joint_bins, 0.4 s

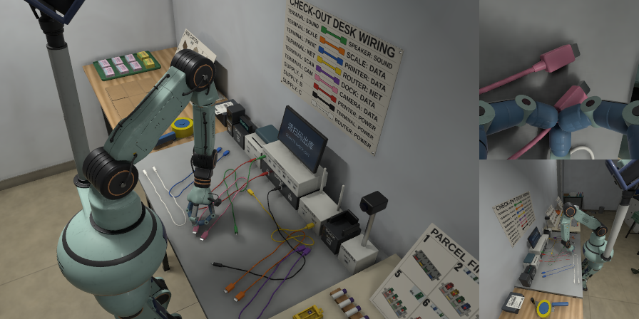R joints -15 46 132 146 -29 64, 234 1 16, -34 -36 -87, -93 28 25, 3, tips 0 -10 131, 7 4 129, -8 6 131. Torso joints 322. Base. Camera -78 -919 1112, 36 68 -63, 88 -47 0

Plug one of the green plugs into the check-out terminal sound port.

128 115 132 136 121 119 0 128 130 128 128 128 128 128 128 128 128 128 128 128
